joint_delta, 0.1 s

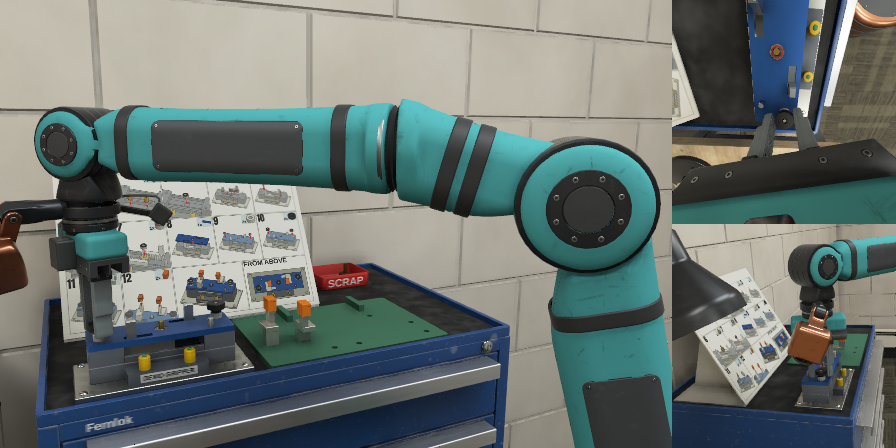R joints -39 9 81 0 90 -56, 591 430 72, 0 0 -100, -100 -9 0, 27. Camera -133 594 323, 79 -58 -18, -59 -81 1

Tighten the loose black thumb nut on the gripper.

R501499501502497499491
